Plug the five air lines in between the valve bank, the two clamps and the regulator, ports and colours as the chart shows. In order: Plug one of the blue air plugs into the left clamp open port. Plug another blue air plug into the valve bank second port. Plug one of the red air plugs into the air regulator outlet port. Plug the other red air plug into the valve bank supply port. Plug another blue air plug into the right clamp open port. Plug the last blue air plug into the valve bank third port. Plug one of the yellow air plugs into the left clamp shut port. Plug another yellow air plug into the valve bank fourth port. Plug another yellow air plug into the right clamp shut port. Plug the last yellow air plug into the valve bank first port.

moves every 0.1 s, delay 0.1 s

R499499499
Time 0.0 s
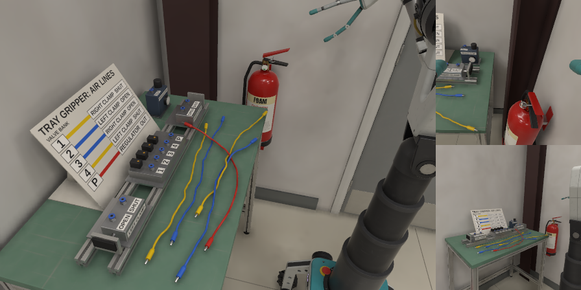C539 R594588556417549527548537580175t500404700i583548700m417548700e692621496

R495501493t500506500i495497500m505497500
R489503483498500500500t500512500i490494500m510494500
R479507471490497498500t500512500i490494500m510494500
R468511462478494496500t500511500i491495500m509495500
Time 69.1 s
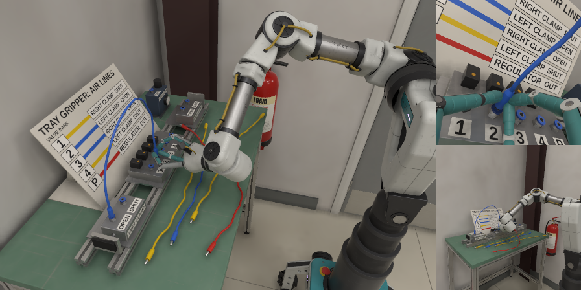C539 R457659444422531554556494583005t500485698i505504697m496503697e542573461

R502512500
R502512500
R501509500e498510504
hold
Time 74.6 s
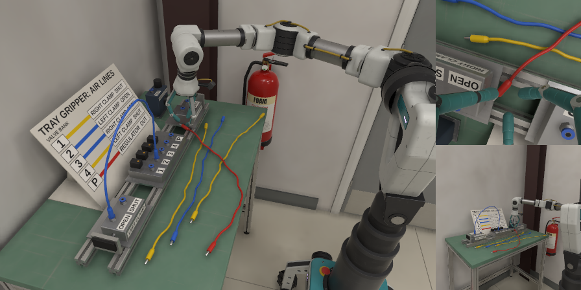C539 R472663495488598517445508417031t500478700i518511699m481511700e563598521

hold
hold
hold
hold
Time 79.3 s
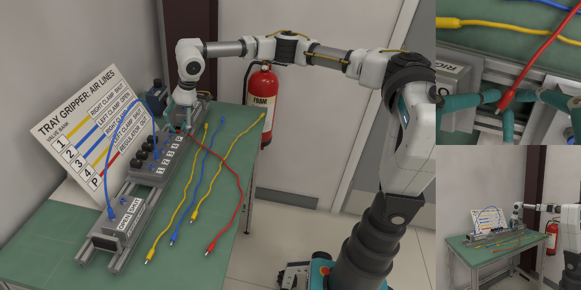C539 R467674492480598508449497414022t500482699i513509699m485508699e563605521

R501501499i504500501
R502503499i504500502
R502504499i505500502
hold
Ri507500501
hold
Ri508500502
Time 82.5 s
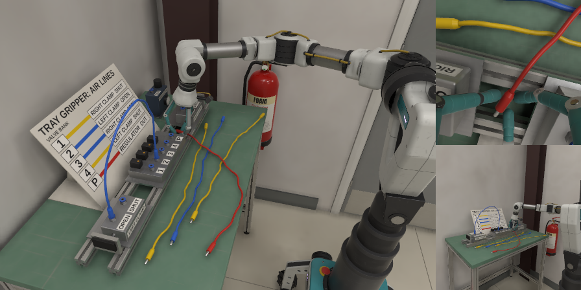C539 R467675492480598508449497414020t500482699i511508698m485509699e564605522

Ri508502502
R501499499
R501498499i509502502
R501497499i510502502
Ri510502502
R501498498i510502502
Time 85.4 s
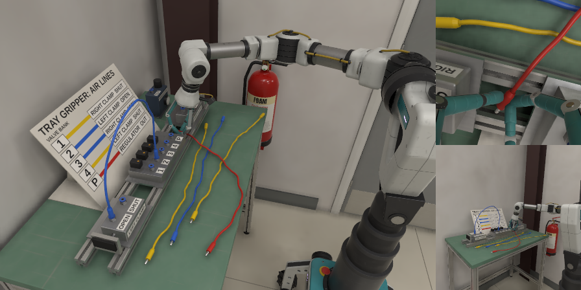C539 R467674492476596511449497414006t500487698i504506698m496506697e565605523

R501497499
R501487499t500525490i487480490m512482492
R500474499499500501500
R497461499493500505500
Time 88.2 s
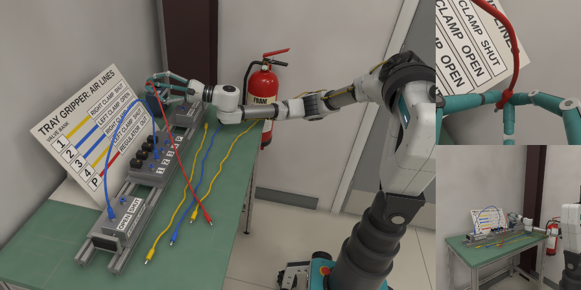C539 R441636514403491521522452585005t500485698i505503697m496503697e597662519

R497504536464527493500
R495505535464527491500e456493469
R492505533466527489500m511475489e449484469
R490507529472524489500
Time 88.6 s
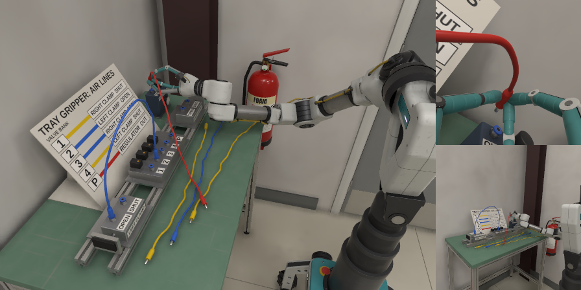C539 R440640529413513548546485587005t500484698i505503697m496503697e587664509

R489507523478519491500
R492505515487512494500
hold
R499499502t500532487i486476489m509478491
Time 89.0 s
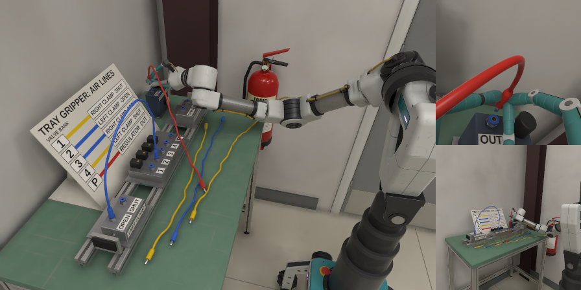C539 R437644537427534559563500578005t500484698i505503697m496503697e572658500

Rt500526490i491481493m504483495
hold
hold
Rt500528489
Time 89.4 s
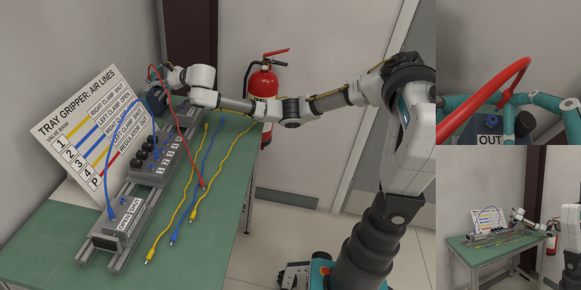C539 R437644537427534560563500577006t500484698i505504698m496503697e572657500

hold
R502499498499500499500e502494499
R504500499497500498500t500524491i479487488m519488489
R505502499497500498500
R505505499497500498500
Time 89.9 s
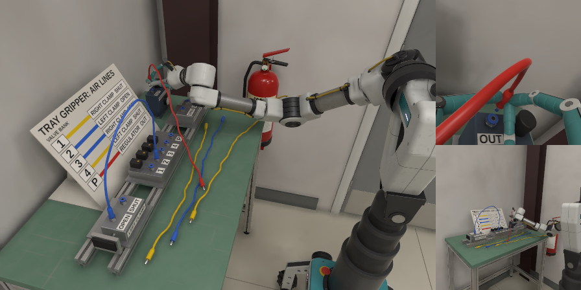C539 R438644537428536559563501577006t500486698i504505697m496505697e573656500

R502507499
R501505499
R501505499
R501506499
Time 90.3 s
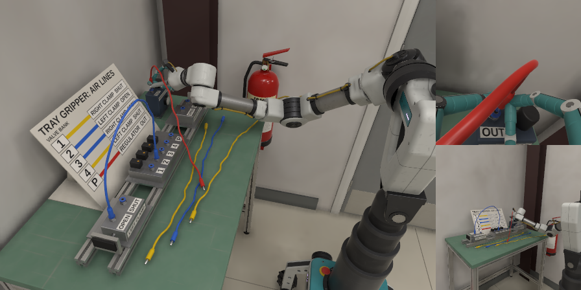C539 R438647537428538558563501577006t500486698i504506697m496505697e573657499

R501508499
R501508499
R502507499
Rt500525491i476483486m521484487
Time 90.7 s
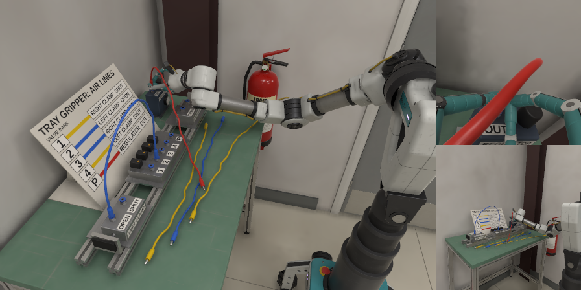C539 R438649537428538558563501578006t500486698i505506698m497506697e574658499

R501505500t500528489i472480483m525482485
Rt500531487i468478480m528480482
hold
Ri469478481
Rt500530488
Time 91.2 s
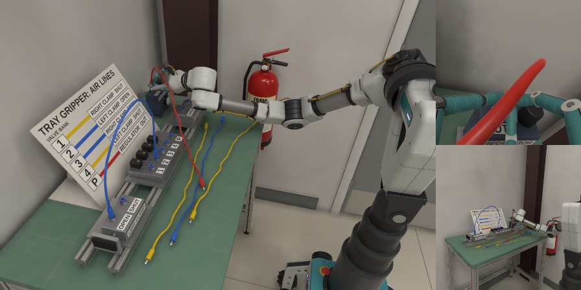C539 R439649537428537558563501578006t500487698i505506697m498506697e574658499

R499503500
R497503501
R497504501
R499504500
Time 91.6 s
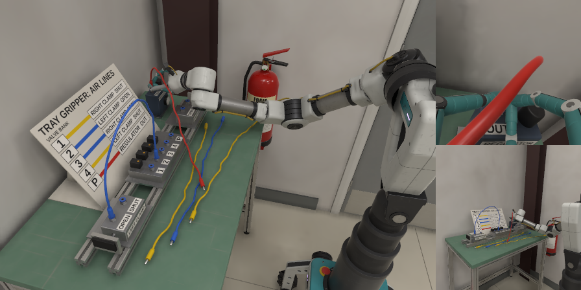C539 R438650537428538558563501578006t500487698i505506698m498506697e574658499

hold
hold
R500504500
hold
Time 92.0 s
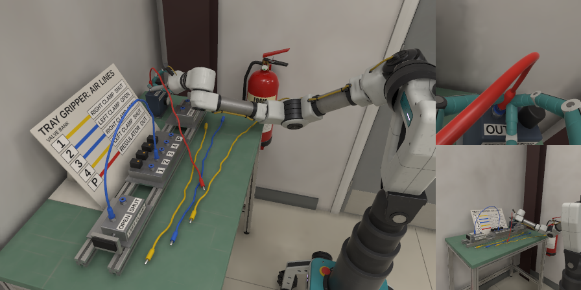C539 R438650537428538558563501578006t500487698i505506698m498506696e573658498

hold
R500505500
R501506500
R501509500
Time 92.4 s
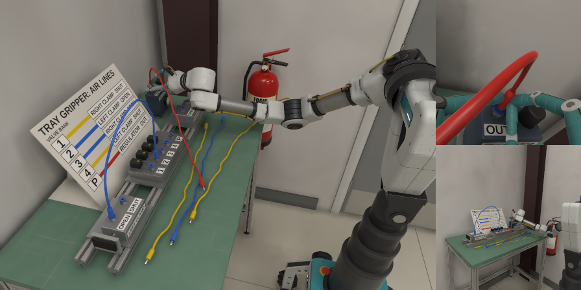C539 R438650537428538558563501578006t500487698i505506698m498506696e573658498

R501511501
R501512501
hold
R500511501
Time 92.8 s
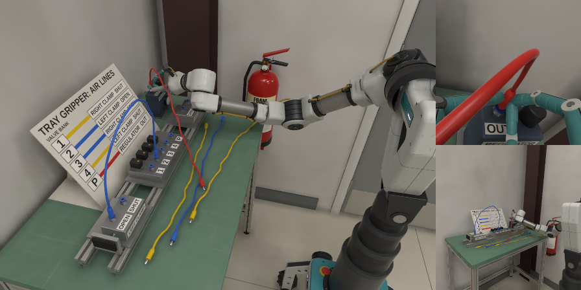C539 R438651537427537558563502578006t500487698i506506698m499506696e574658498

R500510501
R500505501i467479481e500497503
R500500500
R500498500
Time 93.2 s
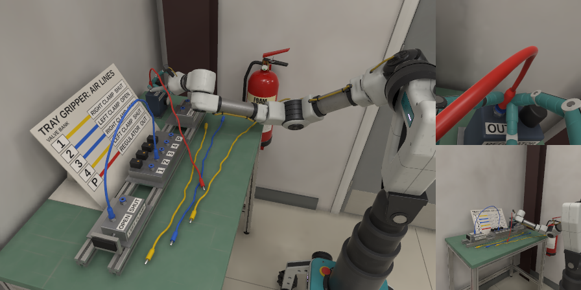C539 R438651537428537558563502578006t500487698i506506698m499506696e574658499

R500497500
R500499500
R501501500
R501502500
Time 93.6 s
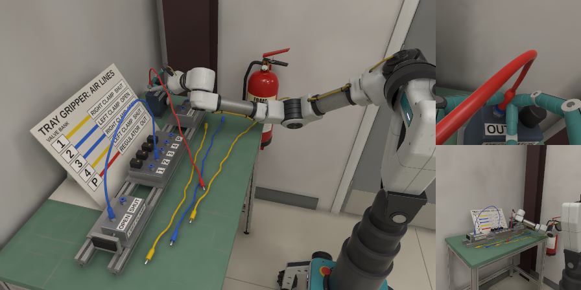C539 R438650537428538558563501578006t500488698i505507698m498506696e573657499

hold
hold
R501505500
R502508500
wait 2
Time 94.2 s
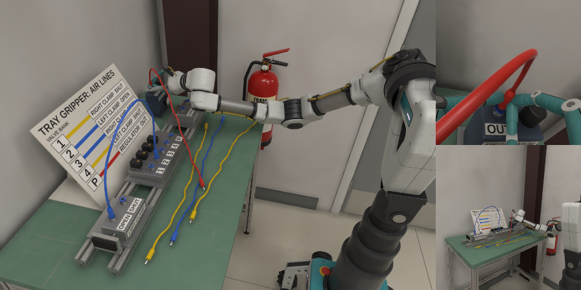C539 R438651537428537558563501578006t500488698i506506698m499506696e574658499

hold
R501509501
R501511501m526479483
hold
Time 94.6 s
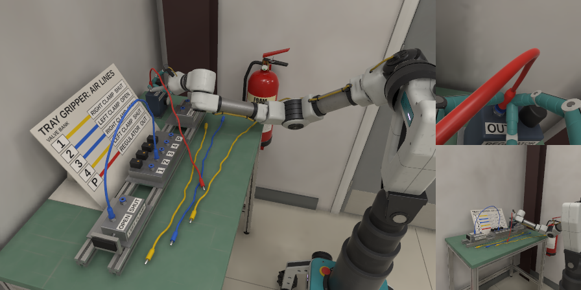C539 R438651537427537558563502578006t500488698i506506698m499506696e574658498

hold
hold
R501507501
hold
hold
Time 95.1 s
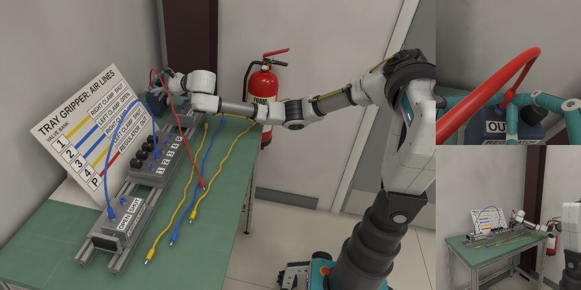C539 R438652537427537558563502578006t500488698i506506698m499506696e574658498

R501503500
R501500500
R501497500
R501495500
R501496500
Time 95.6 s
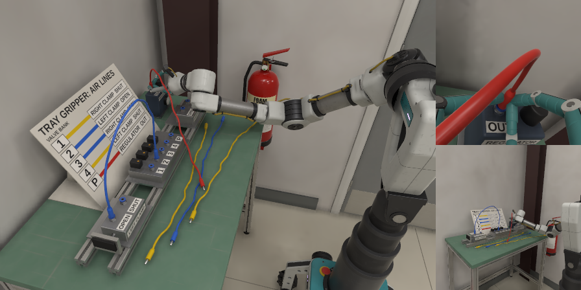C539 R438651537428538558563501578006t500488698i505506698m498506696e574658498

R501499499
hold
hold
Rt500520493i478485489m518486490
Rt500507498i492495497m506495497
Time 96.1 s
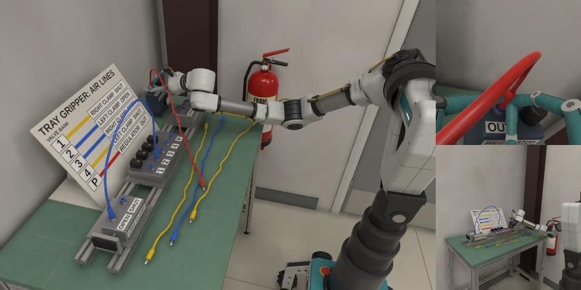C539 R438651537428538558563501577007t500487698i506507698m497506697e574658498

Rt500499500i501500500m499500500
Rt500499500i501500500m499501500
Rt500499500i501500500m499501500
Rt500499500i501500500m498501500
Rt500494500i507503500m493503500
Rt500492500i511504500m489503501
Rt500493501i510503501m490503502
